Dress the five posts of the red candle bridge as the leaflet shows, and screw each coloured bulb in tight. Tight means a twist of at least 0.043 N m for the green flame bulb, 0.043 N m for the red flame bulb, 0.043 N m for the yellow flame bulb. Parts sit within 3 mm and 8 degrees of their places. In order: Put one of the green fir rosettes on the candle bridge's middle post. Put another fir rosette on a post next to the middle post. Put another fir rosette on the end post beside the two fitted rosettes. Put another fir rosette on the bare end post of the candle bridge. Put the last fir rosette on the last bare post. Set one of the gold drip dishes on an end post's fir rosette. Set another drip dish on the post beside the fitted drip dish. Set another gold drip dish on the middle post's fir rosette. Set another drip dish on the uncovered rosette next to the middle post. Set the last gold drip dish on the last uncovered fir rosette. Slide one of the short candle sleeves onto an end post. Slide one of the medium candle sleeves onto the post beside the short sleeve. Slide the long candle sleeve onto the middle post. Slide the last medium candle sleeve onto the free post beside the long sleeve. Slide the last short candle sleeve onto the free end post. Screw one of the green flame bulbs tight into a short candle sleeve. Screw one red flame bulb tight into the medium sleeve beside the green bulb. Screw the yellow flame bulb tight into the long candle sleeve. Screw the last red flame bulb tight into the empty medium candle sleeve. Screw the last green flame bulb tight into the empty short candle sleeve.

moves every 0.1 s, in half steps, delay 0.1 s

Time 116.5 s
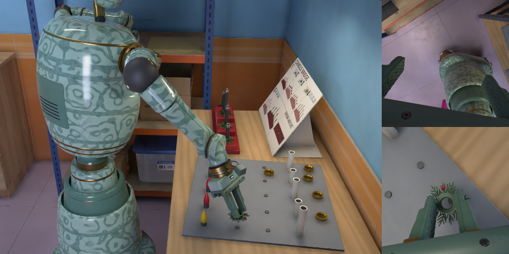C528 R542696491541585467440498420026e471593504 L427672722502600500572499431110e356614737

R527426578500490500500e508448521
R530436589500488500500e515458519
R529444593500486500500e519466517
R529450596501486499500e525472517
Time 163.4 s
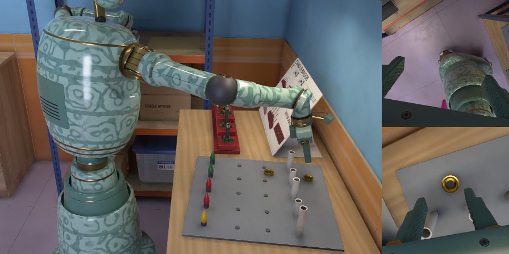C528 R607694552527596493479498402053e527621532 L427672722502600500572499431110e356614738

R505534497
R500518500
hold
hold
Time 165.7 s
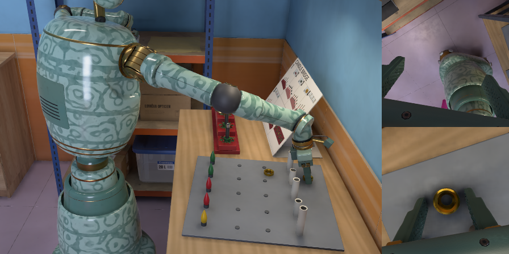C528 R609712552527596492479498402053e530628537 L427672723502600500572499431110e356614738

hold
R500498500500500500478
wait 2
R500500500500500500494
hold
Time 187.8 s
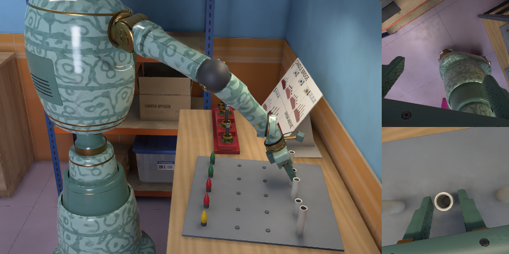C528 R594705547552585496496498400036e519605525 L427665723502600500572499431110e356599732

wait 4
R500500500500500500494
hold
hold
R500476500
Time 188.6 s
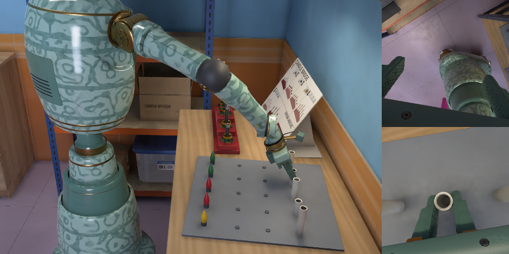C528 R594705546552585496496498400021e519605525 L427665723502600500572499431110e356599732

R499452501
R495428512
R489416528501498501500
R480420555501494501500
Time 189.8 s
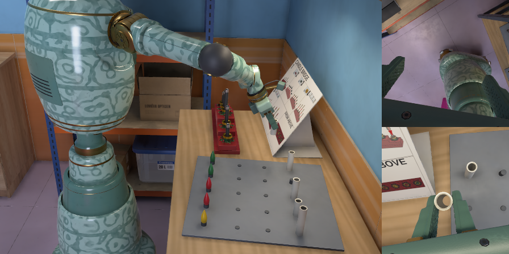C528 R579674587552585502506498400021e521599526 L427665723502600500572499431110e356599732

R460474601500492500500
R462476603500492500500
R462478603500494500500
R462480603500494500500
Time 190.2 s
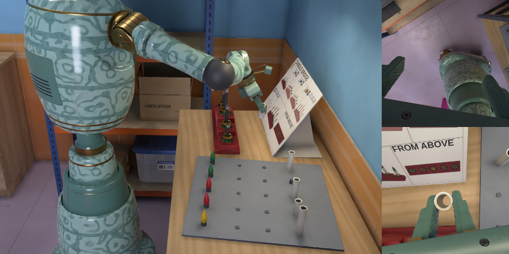C528 R571669609552586505512498401021e525613538 L427665723502600500572499431110e356598732

R460482601501492499500
R459484603501492499500
R460486604500492500500
R462486605500492500500
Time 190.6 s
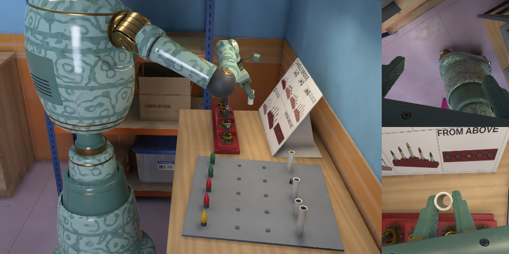C528 R564666628552585507516498401021e527622552 L427665723502600500572499431110e356598732

R462486605500492500500
R459488606501492499500
R459492606501492499500
R460496604501492499500
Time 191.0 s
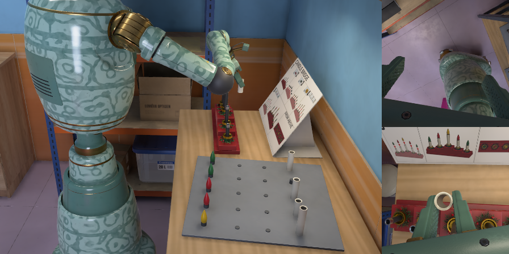C528 R555663654551585510523498403021e526628579 L427665723502600500572499431110e356598732

R460502604500492500500
R460516598501492501500
R464530591503492500500
R472546567
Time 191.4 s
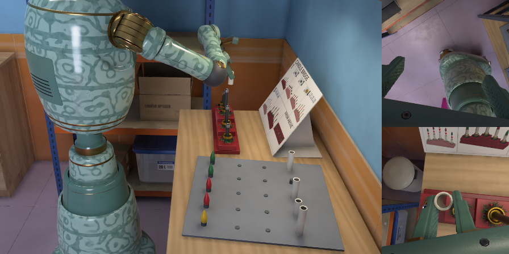C528 R547665676550586512528498404021e521629599 L427665723502600500572499431110e356598732

R483554543503496500500
R493548520
R497536506
R500520497500500500500
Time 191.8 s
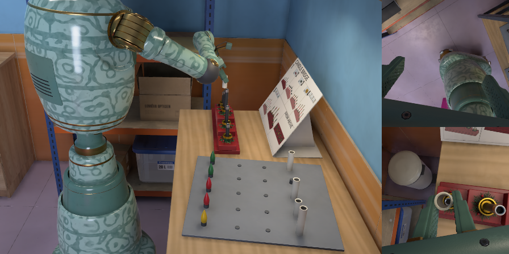C528 R544675685550585514530498405021e517631603 L427665723502600500572499431110e356598732

hold
hold
hold
R499504499
R497510497
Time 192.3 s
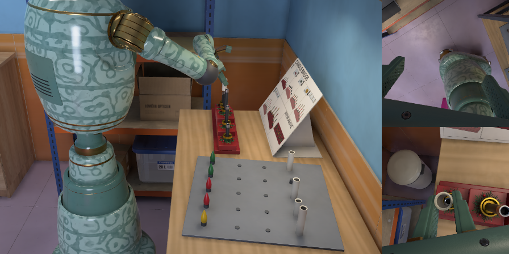C528 R544677684550585514530498405021e517632603 L427665723502600500572499431110e356598732

R496518499
R499520499
R500514500
hold
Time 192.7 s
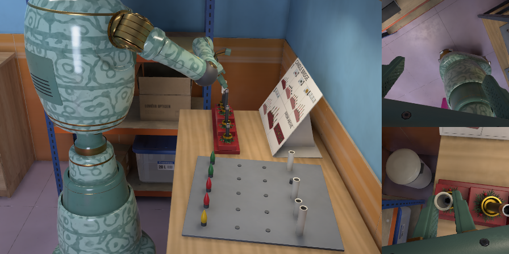C528 R543680684550585514530498405021e516633603 L427665723502600500572499431110e356598732

hold
hold
R499518499
R499538499
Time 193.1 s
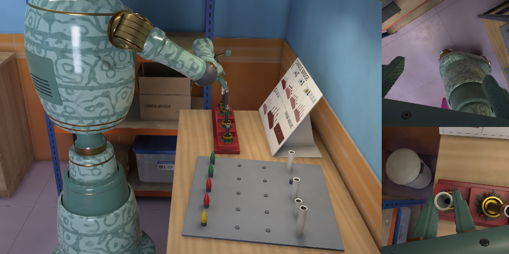C528 R543682684550585514530498405021e516633603 L427665723502600500572499431110e356598732

R500548500
R500544500
R500534500
R500524500
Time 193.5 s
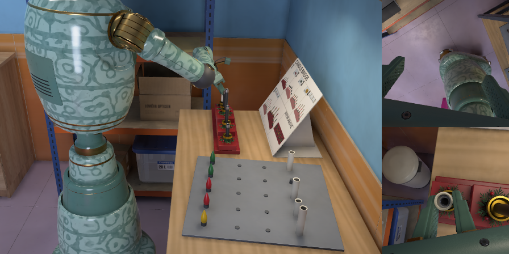C528 R543691684550585514530498405021e514636604 L427665723502600500572499431110e356598732

R500512500
hold
hold
R499500499500500500515
hold
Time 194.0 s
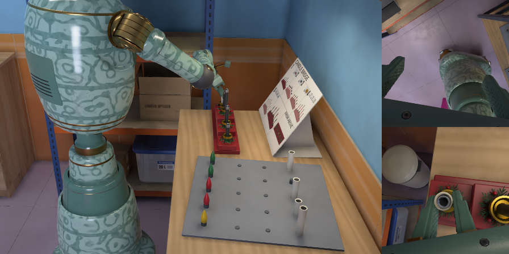C528 R543693684550585514530498405021e513636604 L427665723502600500572499431110e356598732

hold
R500498500
hold
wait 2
R499478499
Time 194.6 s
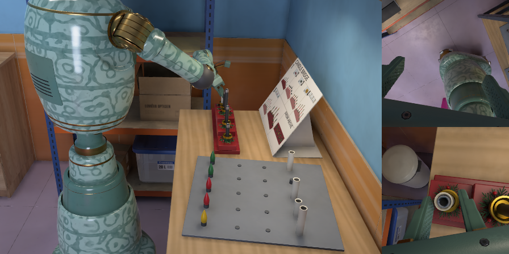C528 R543693684550585514530498405036e513636604 L427665723502600500572499431110e356598732

R499452499
R504426496
R511412485
R533426457500502500500
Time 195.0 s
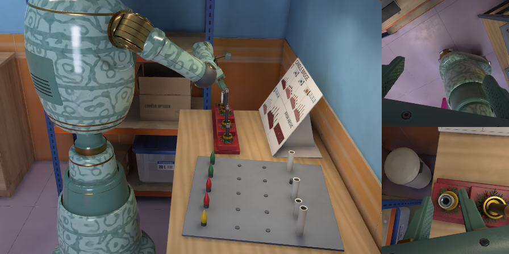C528 R544682684550585515530498405036e515634603 L427665723502600500572499431110e356598732

R556452429500504500500
R568476413500506500500
R566492409
R566500406499504501500
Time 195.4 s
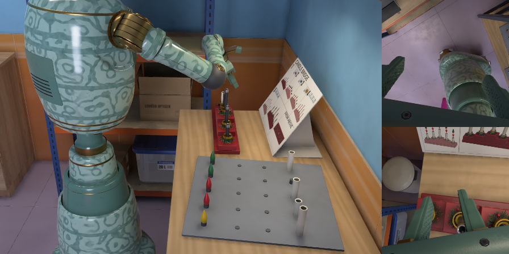C528 R556673666551585514528499404036e524630586 L427665723502600500572499431110e356598732

R564502404499506501500
R563504403
R561504402499504499500
R557504401500506500500
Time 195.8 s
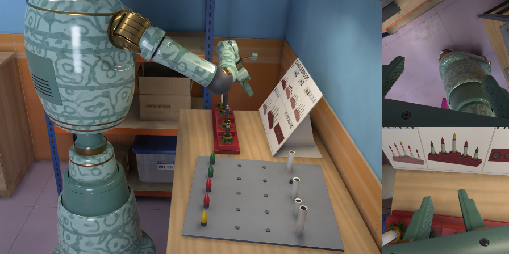C528 R570674646551585511525498403036e527626568 L427665723502600500572499431110e356598732

R551506401500506500500
R548508398500504500500
R547508400500504500500
R543510399500504500500
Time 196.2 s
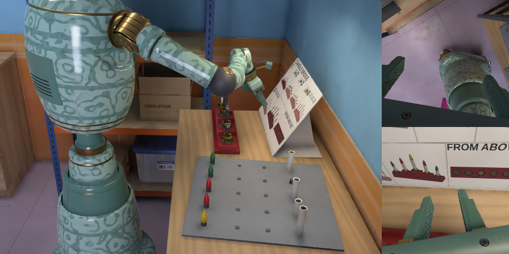C528 R580675624551585510521499402036e527620550 L427665723502600500572499431110e356598732

R541510397500504500500
R540510393500504500500
R534510393500506500500
R531512391
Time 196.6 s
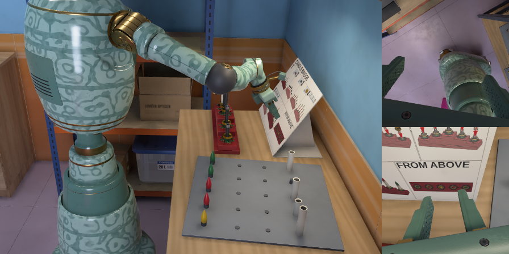C528 R588678602551585508518499402036e525610536 L427665723502600500572499431110e356598732

R530514392500504500500
R528516394500504500500
R524518398500504500500
R521520411500504500500
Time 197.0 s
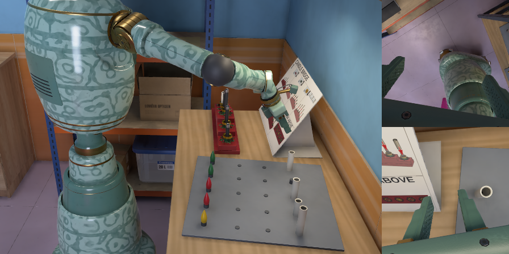C528 R593681582552585507516499401036e522602529 L427665723502600500572499431110e356598732

R516524428
R510526453497502500500
R504522471
R501514487500502500500
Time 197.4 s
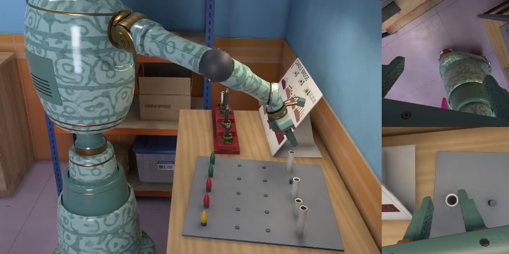C528 R596686569552585505514498401036e521598525 L427665723502600500572499431110e356598732

R500504497
hold
hold
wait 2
R500518500
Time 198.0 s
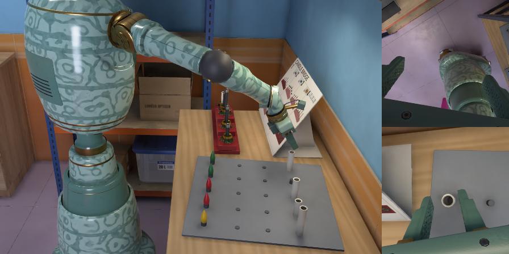C528 R596687568552585506513499401036e521599526 L427665723502600500572499431110e356598732

R500536500
R500550500
R500550500
R500542500
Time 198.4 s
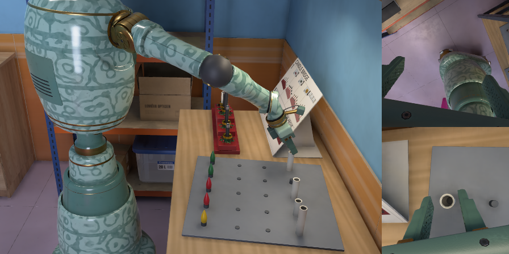C528 R596695568552585506513499401036e521606528 L427665723502600500572499431110e356598732

R500530500
hold
R499504499
hold
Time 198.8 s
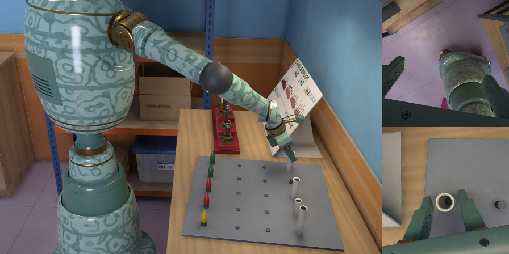C528 R597700568552585506513499401036e521609529 L427665723502600500572499431110e356598732

hold
R500498500500500500481
hold
hold
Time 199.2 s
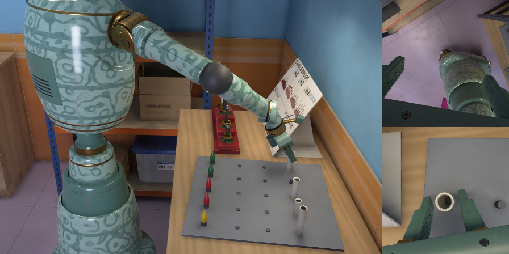C528 R596700568552585506513499401021e521609529 L427665723502600500572499431110e356598732

hold
hold
R499500499500500500495
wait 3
R500478500
R499454501
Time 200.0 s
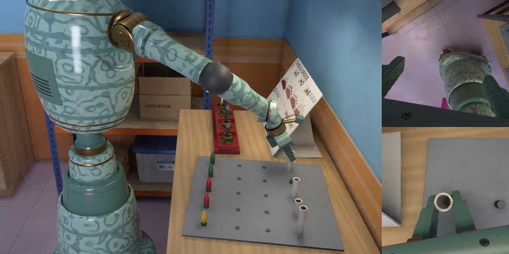C528 R596700568552585506513499401021e521608529 L427665723502600500572499431110e356598732

R495430509
R488418522
R474424547
R460438572
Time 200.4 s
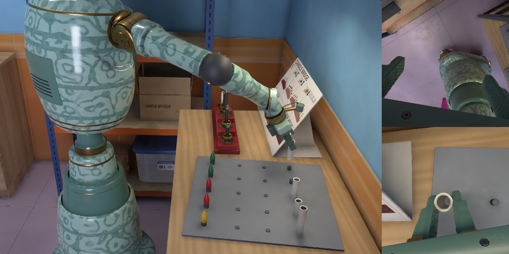C528 R595685571552585505513498401021e521598526 L427665723502600500572499431110e356598732

R451454585
R450464592
R447472592
R447474592
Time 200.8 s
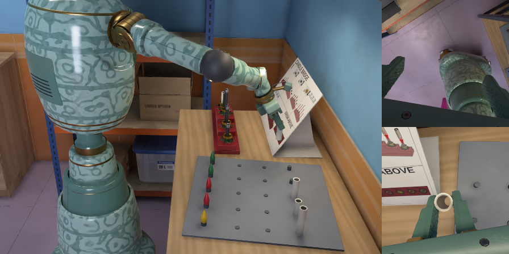C528 R585676590552585505513498401021e522602528 L427665723502600500572499431110e356598732

R448474591
R448474591
R448474591
R448472591
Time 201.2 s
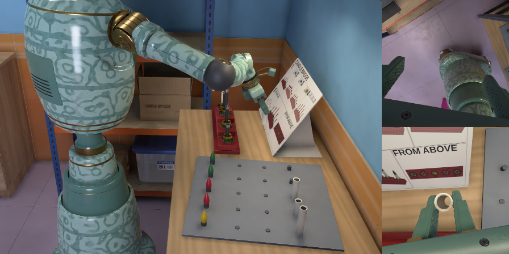C528 R574671609552585505513499401021e525612538 L427665723502600500572499431110e356598732

R448472591
R447472592
R448472591
R448472591
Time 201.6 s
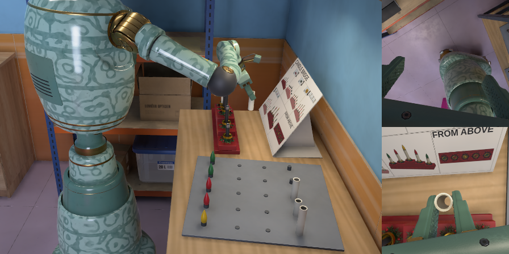C528 R563665629552585506513499401021e528621555 L427665723502600500572499431110e356598732

R448474591
R448476591
R447478592
R450484589
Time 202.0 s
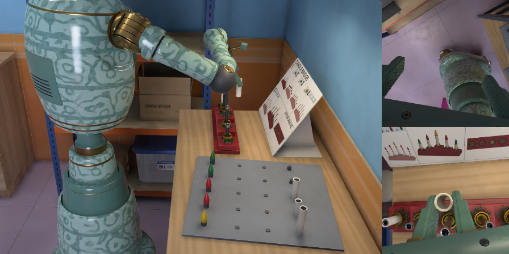C528 R552660648552585505513498401021e528625576 L427665723502600500572499431110e356598732

R457494575
R465504557
R476514535
R487520518
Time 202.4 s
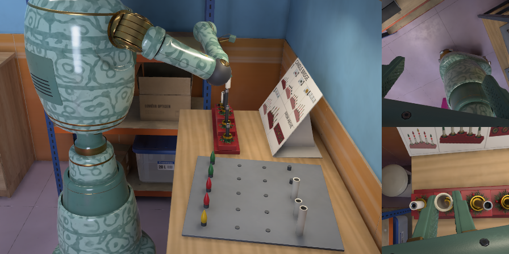C528 R544659663552585505513498401021e525626590 L427665723502600500572499431110e356598732

hold
R499504499
R499500499500498500500
hold
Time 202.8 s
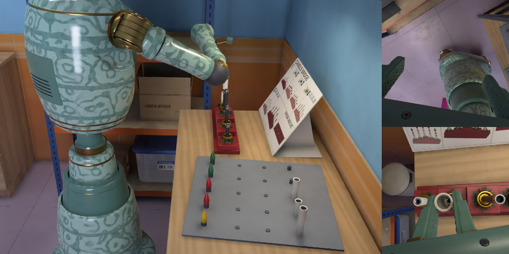C528 R543662665552585506513499401021e525627591 L427665723502600500572499431110e356598732

hold
R501502499
R503508500
R503516500
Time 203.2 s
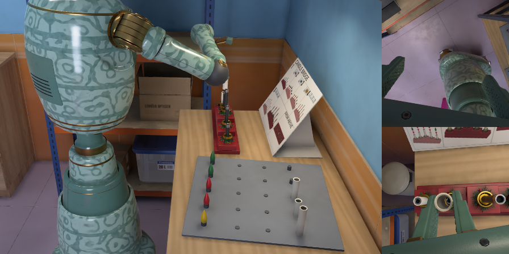C528 R543662665552585506514498401021e525628590 L427665723502600500572499431110e356598732

R500522500
R499516499
hold
hold
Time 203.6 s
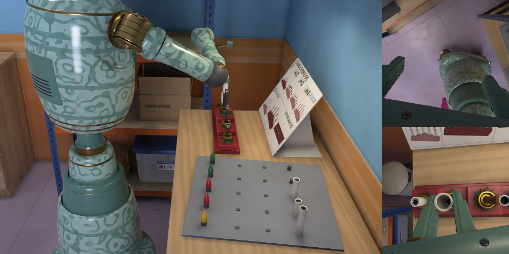C528 R543666665552585506514498401021e524629590 L427665723502600500572499431110e356598732

hold
R500524500
R500552500
R500566500
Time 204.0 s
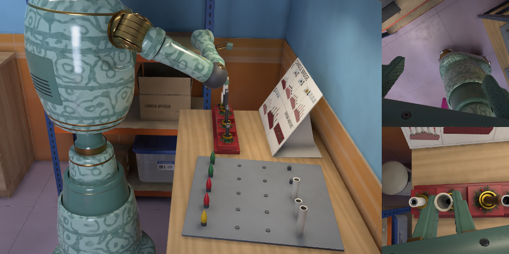C528 R543671665552585505514498401021e523631589 L427665723502600500572499431110e356598732

R501566499
R500552500
R500534500
R500518500
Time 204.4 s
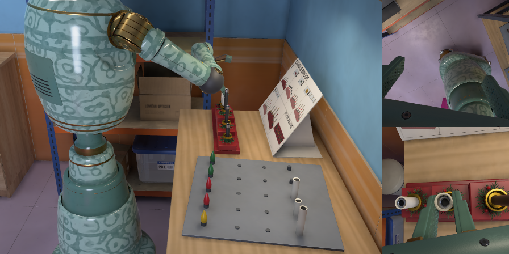C528 R543682665552585506514498401021e521634589 L427665723502600500572499431110e356598732

hold
hold
R500500500500500500515
hold
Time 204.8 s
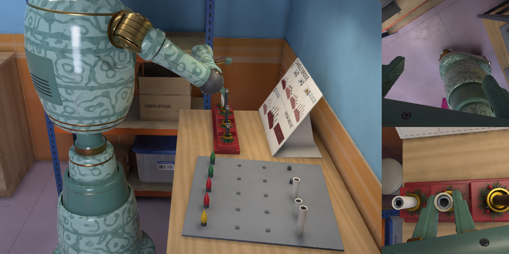C528 R543683665552585506514498401021e521635588 L427665723502600500572499431110e356598732

hold
hold
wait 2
R486482498
R468462493
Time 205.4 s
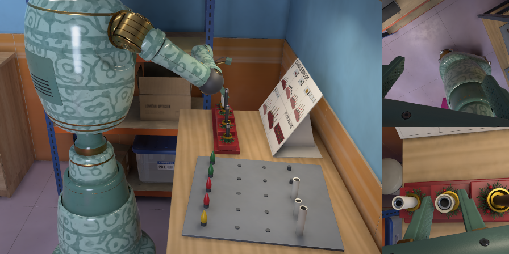C528 R542682665552585506514498401036e521635589 L427665723502600500572499431110e356598732

R450442487500502500500
R441434476
R452434449500508500500
R473444419500512500500e533466457
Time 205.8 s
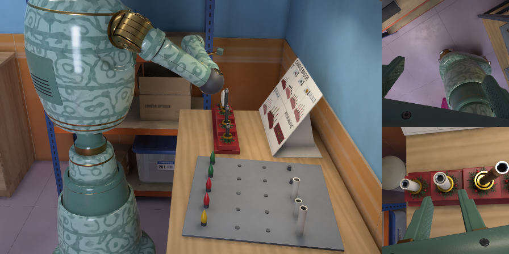C528 R532669659552585505511499401036e522634587 L427665723502600500572498431110e356598732

R497460398499516501500e552434433
R514476389497520500500e549428418
R523486384497520500500
R528492385497520503500
